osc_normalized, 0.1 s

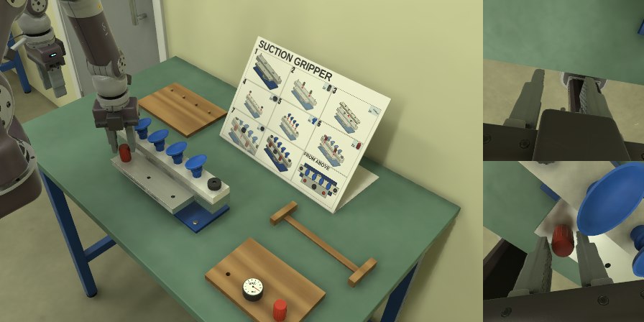R 385 27 134, 0 0 -100, 77 -64 0, 31. L 349 254 212, 0 0 -100, 0 -100 0, 44. Base. Camera -35 -786 838, 54 53 -65, 70 -71 0

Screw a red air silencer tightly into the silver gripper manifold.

[0.000, 0.000, 0.032, -0.001, 0.000, 0.013, 0.34, 0.000, 0.000, 0.000, 0.000, 0.000, 0.000, 0.06, 0.000, 0.000, 0.000]
